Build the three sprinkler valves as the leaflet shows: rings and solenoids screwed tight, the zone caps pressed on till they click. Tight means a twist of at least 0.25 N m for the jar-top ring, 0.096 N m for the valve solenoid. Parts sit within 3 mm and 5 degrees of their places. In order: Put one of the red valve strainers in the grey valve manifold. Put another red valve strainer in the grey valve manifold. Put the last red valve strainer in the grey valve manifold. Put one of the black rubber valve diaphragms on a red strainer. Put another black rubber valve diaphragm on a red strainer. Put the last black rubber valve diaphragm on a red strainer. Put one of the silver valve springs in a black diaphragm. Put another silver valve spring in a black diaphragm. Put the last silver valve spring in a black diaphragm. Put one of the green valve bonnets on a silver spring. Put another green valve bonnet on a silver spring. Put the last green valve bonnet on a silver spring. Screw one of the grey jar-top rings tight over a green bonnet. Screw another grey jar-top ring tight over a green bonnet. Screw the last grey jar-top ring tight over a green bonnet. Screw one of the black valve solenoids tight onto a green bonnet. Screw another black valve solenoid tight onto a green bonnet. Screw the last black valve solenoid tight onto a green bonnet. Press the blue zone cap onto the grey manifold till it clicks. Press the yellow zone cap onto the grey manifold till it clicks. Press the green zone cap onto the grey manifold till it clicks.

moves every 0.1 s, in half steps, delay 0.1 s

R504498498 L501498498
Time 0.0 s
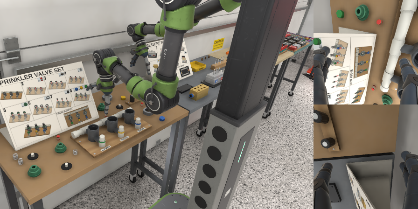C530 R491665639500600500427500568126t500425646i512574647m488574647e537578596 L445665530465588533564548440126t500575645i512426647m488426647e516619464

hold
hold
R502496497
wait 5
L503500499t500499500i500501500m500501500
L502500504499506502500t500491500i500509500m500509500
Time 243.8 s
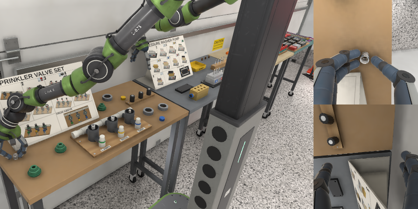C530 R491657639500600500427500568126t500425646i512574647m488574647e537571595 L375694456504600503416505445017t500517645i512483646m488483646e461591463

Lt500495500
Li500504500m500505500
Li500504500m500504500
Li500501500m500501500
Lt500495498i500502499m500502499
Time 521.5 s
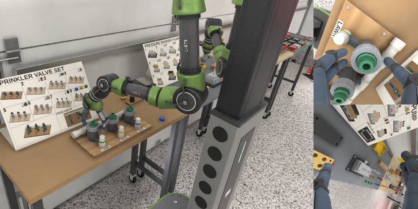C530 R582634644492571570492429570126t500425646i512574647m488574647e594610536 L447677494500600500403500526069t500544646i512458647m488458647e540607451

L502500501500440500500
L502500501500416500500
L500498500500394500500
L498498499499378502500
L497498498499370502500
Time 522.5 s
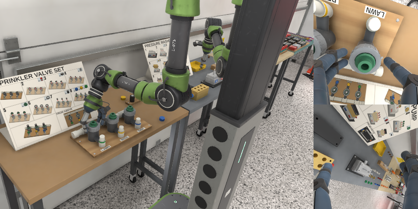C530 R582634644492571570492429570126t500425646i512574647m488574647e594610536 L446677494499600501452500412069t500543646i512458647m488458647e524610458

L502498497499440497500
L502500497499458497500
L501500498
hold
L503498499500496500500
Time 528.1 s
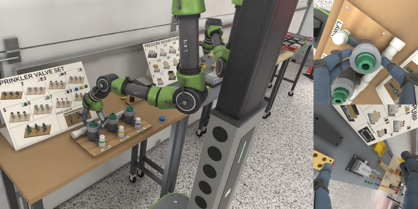C530 R582634644492571570492429570126t500425646i512574647m488574647e594610536 L446677494500600500403500526053t500536646i512466647m488465647e540607452

Lt500508500i500492500m500493500
hold
Lt500504500
hold
L501498498500498500500
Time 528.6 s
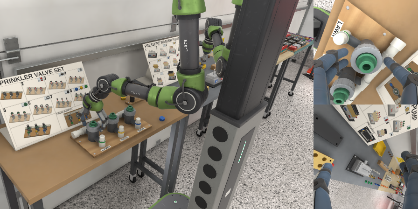C530 R582634644492571570492429570126t500425646i512574647m488574647e594610536 L447677494500600500403500526069t500544646i512458647m488458647e540607451

L501498498500484500500
L501498498500466500500
L500500500500440500500
L500500500500416500500
L500500500499394502500
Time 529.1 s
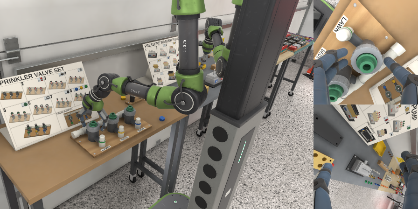C530 R582634644492571570492429570126t500425646i512574647m488574647e594610536 L447677494501600500400501505069t500544646i512458647m488458647e538607451

L498498499499378502500
L497498501499370502500
L496498500499368502500
L498498499499370502500
L499498497497376501500
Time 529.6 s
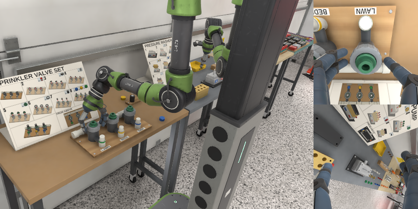C530 R582634644492571570492429570126t500425646i512574647m488574647e594610536 L446678494500600501431501428069t500544646i512458647m488458647e528609455

L501498498498394499500
L501498498498416499500
L503498499499440497500
L503498499499458497500
hold
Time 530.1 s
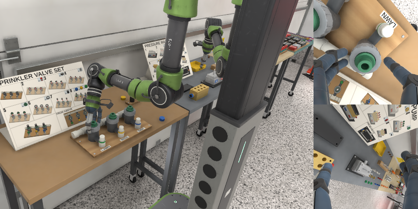C530 R582634644492571570492429570126t500425646i512574647m488574647e594610536 L446677494499600500489500401069t500544646i512458647m488458647e519610462

L501500498500488500500
L501500498
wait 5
L503498499
hold
hold
hold
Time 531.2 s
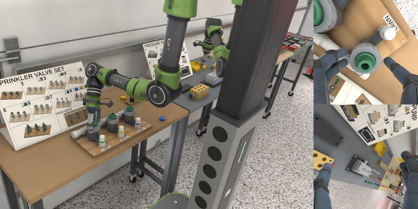C530 R582634644492571570492429570126t500425646i512574647m488574647e594610536 L446677494500600500496500400069t500544646i512458647m488458647e517610463

Lt500496500i500504500m500504500
L501500498t500488500i500512500m500512500
Li500512500
Lt500488500i500512500m500512500
Lt500499499i500501499m500501499
Lt500494498i500504499m500505499
Lt500488497i500508498m500508498
Lt500485497i500511498m500511498
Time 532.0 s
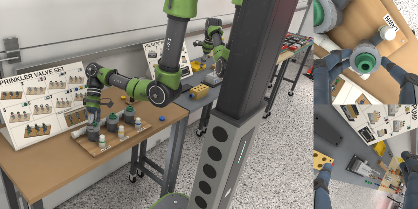C530 R582634644492571570492429570126t500425646i512574647m488574647e594610536 L446677494500600500496500400051t500534645i512466647m488467647e517610463

L501498498500502500500t500486497
L503498499500508500500i500511498m500512498
L503498499500516500500
L503498499500528500500
L501498498500538500500
L503498499500546500500
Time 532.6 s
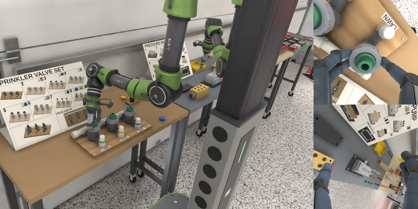C530 R582634644492571570492429570126t500425646i512574647m488574647e594610536 L446677494500600500489500401050t500534645i512467646m488467647e518610462

L503498499500548500500
L503498499500548500500
L503498499500548500500
L503498499500550500500
L503498499500550500500
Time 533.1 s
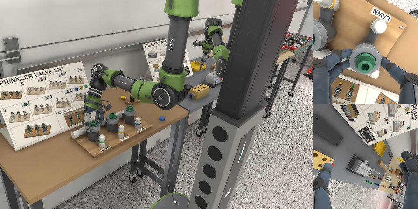C530 R582634644492571570492429570126t500425646i512574647m488574647e594610536 L446677494500600500457500410050t500534645i512467646m488467647e522610459

L503498499502550501500
L503498499501550503500
L503498499501548503500
L503498499500548500500
L503498499500548500500
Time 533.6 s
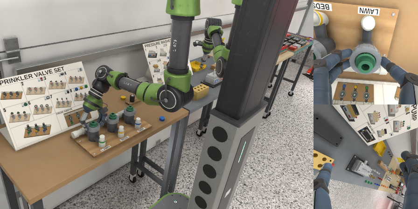C530 R582634644492571570492429570126t500425646i512574647m488574647e594610536 L446677494500600500429500430050t500534645i512467646m488467647e527609455

L503498499500550500500
L503498499502550501500
L503498499502550501500
L503498499502548501500
L503500499500548500500
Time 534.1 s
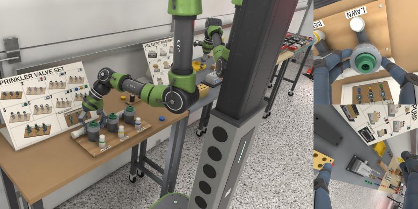C530 R582634644492571570492429570126t500425646i512574647m488574647e594610536 L446678494500600500409500458050t500534645i512467646m488468647e532608452

L503500499500548500500
L503500499500548500500
L503500499502550501500
L505500499502550501500
L505500499502550501500
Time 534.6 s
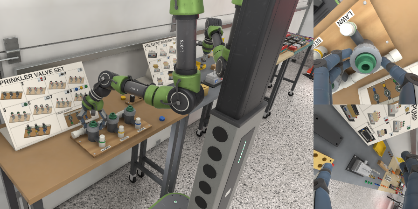C530 R582634644492571570492429570126t500425646i512574647m488574647e594610536 L446678494500600500400500491050t500534645i512467646m488468647e536608451

L505500499500548500500
L504500500500540500500
L504500500500532500500
hold
hold
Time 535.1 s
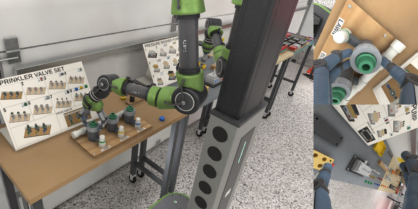C530 R582634644492571570492429570126t500425646i512574647m488574647e594610536 L446678494500600499403500523050t500535645i512468646m488468647e539607451

L505500499503504499500
hold
hold
L504500500500500500500
hold
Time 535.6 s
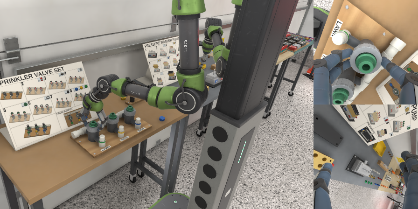C530 R582634644492571570492429570126t500425646i512574647m488574647e594610536 L446678494500600500404500526050t500535645i512468646m488468647e540607451

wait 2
Lt500493499i500505499m500505499
Lt500499500i500501500m500501500
Lt500501500i500498500m500498500
Lt500502500i500497500m500497500
L503500499t500503500i500496500m500496500
Lt500507500i500492500m500491500
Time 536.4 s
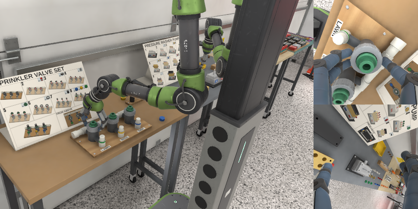C530 R582634644492571570492429570126t500425646i512574647m488574647e594610536 L447678494500600500404500526055t500538645i512466646m488466647e540607451

Lt500508500
Lt500504500
hold
Lt500499500
L501498498500492500500i500499500
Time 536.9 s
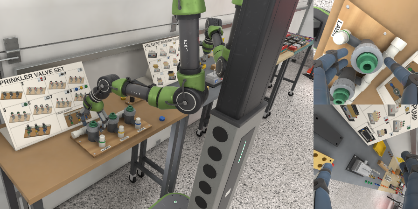C530 R582634644492571570492429570126t500425646i512574647m488574647e594610536 L447678494500600500404500526069t500544645i512459646m488458647e540607451

L501498498500476500500
L501498498500452500500
L501500498500426500500
L500500500500404500500
L498498499500386500500
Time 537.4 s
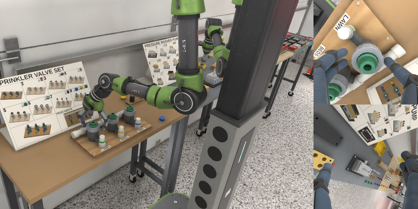C530 R582634644492571570492429570126t500425646i512574647m488574647e594610536 L447678494501600500400501498069t500544645i512458646m488458647e538607451

L497498501499374502500
L498498499499368502500
L498498499499368502500
L498498499497372501500
L498498499498386499500
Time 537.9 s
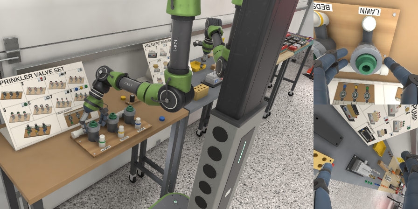C530 R582634644492571570492429570126t500425646i512574647m488574647e594610536 L447678494499600501445500416069t500544645i512458646m488458647e525610457

L498498499498404499500
L501498498498428499500
L501498498498450499500
L501498498499468497500
L501498498
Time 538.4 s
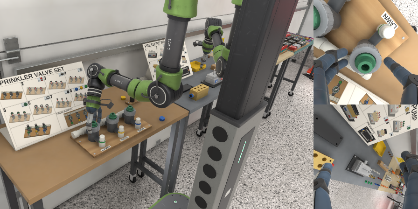C530 R582634644492571570492429570126t500425646i512574647m488574647e594610536 L446678494499600499493499400069t500544645i512458646m488458647e518610463

hold
hold
hold
Lt500496500i500504500m500504500
Lt500488500i500512500m500512500
Lt500488500i500512500m500512500
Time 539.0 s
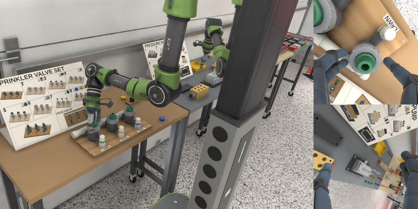C530 R582634644492571570492429570126t500425646i512574647m488574647e594610536 L446678494500600500496500400065t500542645i512460646m488460647e517610463

Lt500488500i500512500m500512500
Lt500499500i500501500m500501500
Lt500495499i500503500m500504499
Lt500489497i500507498m500508498
Lt500485496i500510497m500511497
Lt500486497i500510498
L501498498502508501500t500486497i500511498m500512498
L501498498500516500500
L501500498500528500500
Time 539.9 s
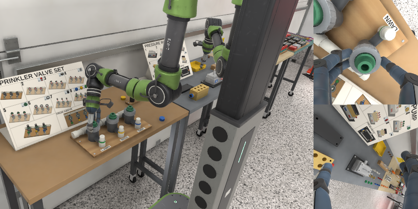C530 R582634644492571570492429570126t500425646i512574647m488574647e594610536 L446678494500600500495500400050t500534645i512467646m488467647e517610463

L501500498500538500500
L503500499500546500500
L502500501499548502500
L503498499501548503500
L503498499502548501500
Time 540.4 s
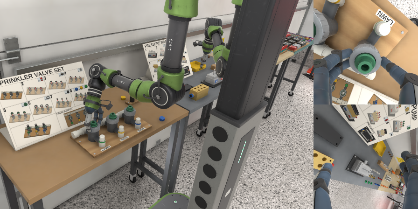C530 R582634644492571570492429570126t500425646i512574647m488574647e594610536 L446678494500600500470500405050t500534645i512468646m488467647e521610461

L503498499500550500500
L503498499500550500500
L503498499500550500500
L503500499502548501500
L503498499502548501500
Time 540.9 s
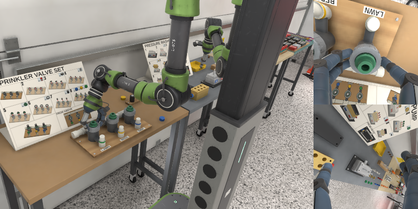C530 R582634644492571570492429570126t500425646i512574647m488574647e594610536 L446678494500600500437500423050t500534645i512468646m488467647e526609456

L503498499502548501500
L503498499500548500500
L503498499500550500500
L503498499500550500500
L503500499502550501500
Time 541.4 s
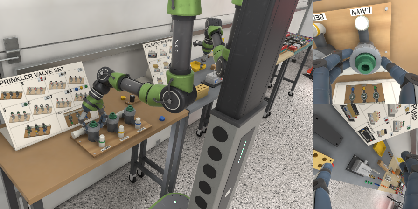C530 R582634644492571570492429570126t500425646i512574647m488574647e594610536 L446678494500600500416500445050t500534645i512468646m488467647e530609454

L503498499502548501500
L503498499502548501500
L503500499502548501500
L503500499500548500500
L503500499500548500500
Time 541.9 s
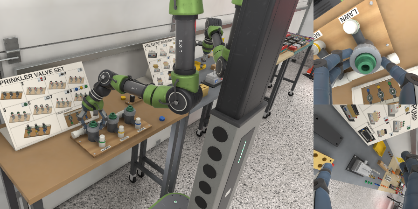C530 R582634644492571570492429570126t500425646i512574647m488574647e594610536 L446678494500600500403500477050t500534645i512468646m488467647e535608451

L505500499500548500500
L505500499502548501500
L505500499502548501500
L505500499500542500500
L504500500500532500500
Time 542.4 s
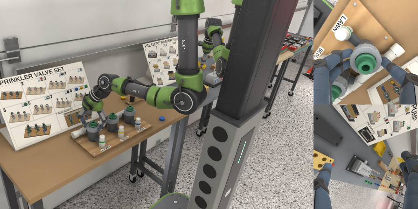C530 R582634644492571570492429570126t500425646i512574647m488574647e594610536 L446678494500600500401500511050t500535645i512469646m488468647e538607451

L504498500500520500500
hold
hold
hold
hold
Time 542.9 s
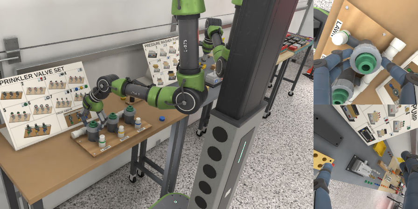C530 R582634644492571570492429570126t500425646i512574647m488574647e594610536 L446678494499600500403500526050t500535645i512469646m488468647e539607451

Lt500489498i500507499m500508498
Lt500496500i500502500m500503500
Lt500501500i500499500m500499500
Lt500502500i500498500m500498500
Lt500503500i500497500m500496500
L503500499t500503500i500495500m500495500
Lt500507500i500491500m500492500
hold
Lt500503500
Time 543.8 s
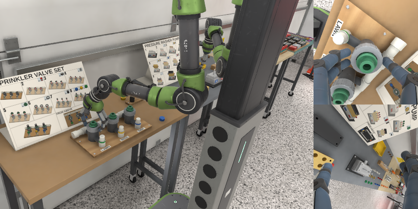C530 R582634644492571570492429570126t500425646i512574647m488574647e594610536 L447678494500600500403500526062t500541645i512463647m488462647e540607451

hold
L501500498500498500500t500499500
L501500498500484500500
L501500498500466500500
L501498498500440500500
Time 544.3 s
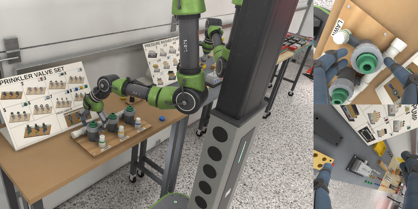C530 R582634644492571570492429570126t500425646i512574647m488574647e594610536 L447678494500600500402500522069t500544645i512458646m488458647e539607451

L500498500500416500500
L500500500500394500500
L498500499499378502500
L497498498499370502500
L497498498499368502500
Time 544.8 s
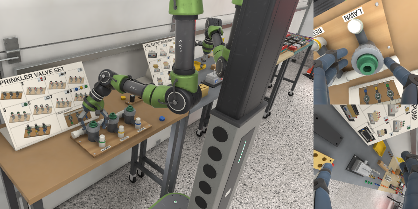C530 R582634644492571570492429570126t500425646i512574647m488574647e594610536 L447678494501600500409501458069t500544645i512458646m488458647e533608452

L498498499499370502500
L500498500499376502500
L501498498498394499500
L501498498498416499500
L501498498499440497500
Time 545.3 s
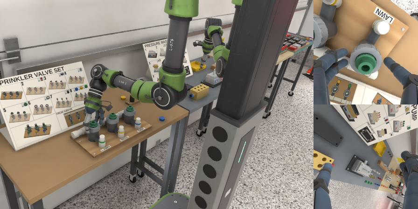C530 R582634644492571570492429570126t500425646i512574647m488574647e594610536 L447678494499600500472500404069t500544645i512458646m488458647e522610460

L501496498499458497500
hold
hold
L503500499500496500500
hold
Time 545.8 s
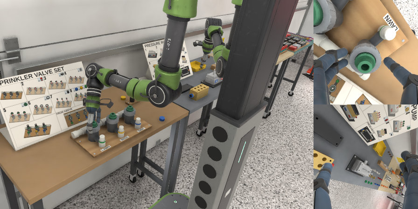C530 R582634644492571570492429570126t500425646i512574647m488574647e594610536 L446678494500600500496500400069t500544645i512458646m488458647e517610463

hold
hold
Lt500492500i500508500m500508500
Lt500488500i500512500m500512500
Lt500488500i500512500m500512500
Lt500488500i500512500m500512500
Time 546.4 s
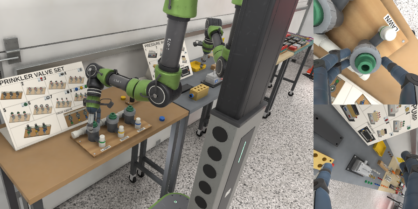C530 R582634644492571570492429570126t500425646i512574647m488574647e594610536 L447678494500600500496500400053t500535646i512466647m488465647e517610463

Lt500498500i500501500m500502500
Lt500493498i500504499m500506498
Lt500487496i500508498m500510497
Lt500485496i500510498m500511497
L501498498500504500500i500510498m500512498
L501498498500512500500
L501498498500522500500
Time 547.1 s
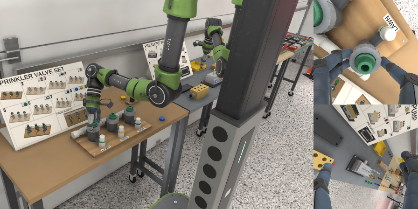C530 R582634644492571570492429570126t500425646i512574647m488574647e594610536 L447678494500600500495500400050t500534645i512468647m488466647e517610463

L501498498500534500500
L501498498500542500500
L501500498500548500500
L500498500500548500500
L502498501499548502500
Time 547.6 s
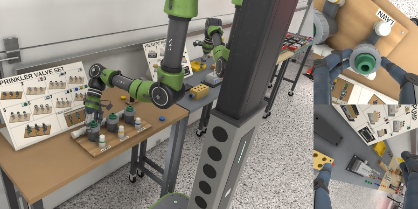C530 R582634644492571570492429570126t500425646i512574647m488574647e594610536 L446678494500600500470500405050t500534645i512468647m488466647e520610461

L500498500499548502500
L500500500502550501500
L501500498502550501500
L503500499502548501500
L503500499499548502500
